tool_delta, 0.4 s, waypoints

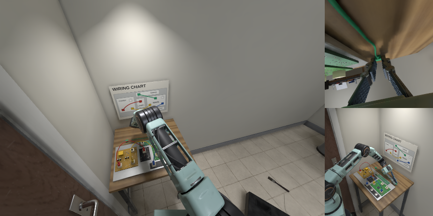R 31 694 601, 79 57 21, -26 0 97, 17. Base. Camera 718, 0 60 80, 100 0 0

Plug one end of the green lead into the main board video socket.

R466486485500540500483 B500500500
